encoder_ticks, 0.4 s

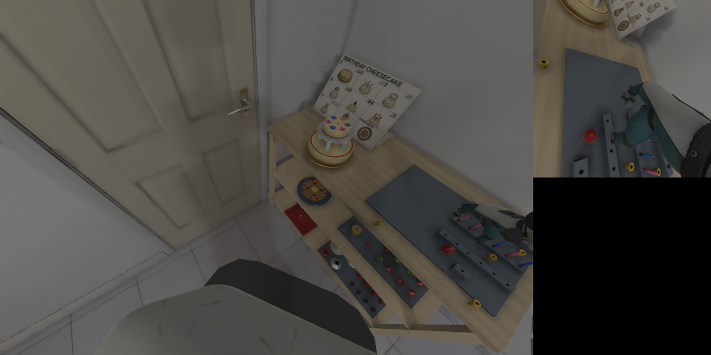R joints 16 44 88 57 -71 -23, 498 -456 120, 0 -1 -100, 93 35 0, 57, tips 15 12 124, 23 83 126, 6 85 125, -10 40 66, -21 39 59. Torso joints 462. Base. Camera 59 21 696, 55 22 -80, 37 -93 0
2233,2552,3049,2699,1246,1786,57,15,12,124,23,83,126,6,85,125,-10,40,66,-21,39,59,462,0,0,2048

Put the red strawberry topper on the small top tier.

2129,2603,3065,2812,1313,1682,50,15,14,124,24,79,125,6,79,125,-10,40,66,-21,39,60,462,0,0,2048
